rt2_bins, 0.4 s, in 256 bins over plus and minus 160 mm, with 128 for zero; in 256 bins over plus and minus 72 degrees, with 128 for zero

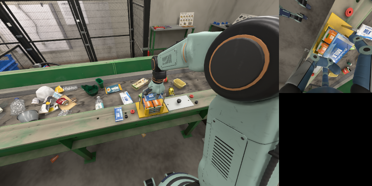R 444 3 152, 0 1 -100, 100 0 0, 102, tips 0 26 97, 65 36 146, -66 37 145. Base. Camera 51 192 639, 69 -16 -71, -22 -97 0

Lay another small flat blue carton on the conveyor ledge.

0 128 146 138 128 128 128 98 128 128 128 128 128 128 128 128 128 128 128 128
